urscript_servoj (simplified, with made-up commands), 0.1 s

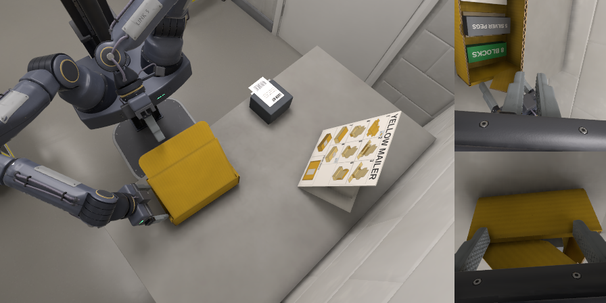R joints 36 58 56 82 -43 64 -65, 545 -157 88, 0 45 -89, -100 0 0, 100. L joints -19 32 43 107 -81 68 5, 452 -43 277, 71 0 -71, 71 0 71, 13. Torso joints 494. Base. Camera 835 -83 964, -32 22 -92, 57 82 0
right: servoj([0.6365, 1.0053, 0.9838, 1.4389, -0.7524, 1.1144, -1.1416])
right: rq_move(24)
left: servoj([-0.3282, 0.5531, 0.7462, 1.8673, -1.4084, 1.1835, 0.0868])
left: rq_move(225)
set_torso([0.494])
set_base([0.000, 0.000, 0.0000])

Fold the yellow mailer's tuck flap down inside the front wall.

right: servoj([0.6264, 1.0134, 0.9624, 1.4478, -0.7732, 1.0969, -1.1247])
right: rq_move(23)
left: servoj([-0.3207, 0.5661, 0.7426, 1.8412, -1.3926, 1.1848, 0.0561])
set_torso([0.493])
set_base([0.000, 0.000, 0.0001])
